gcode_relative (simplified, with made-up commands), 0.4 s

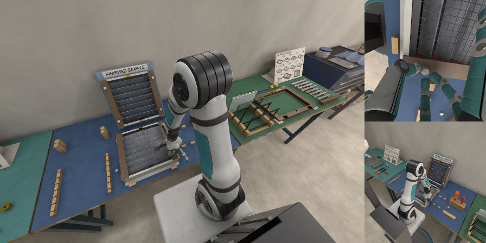R 408 41 74, -1 0 -100, 70 -71 0, 20, tips 0 -18 147, 113 -36 129, 11 15 146, -11 15 146, -112 -37 130. Base. Camera 12 156 845, 59 -26 -76, -40 -92 0

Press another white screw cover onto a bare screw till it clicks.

G91 G1 X0.4 Y0.3 Z-5.7
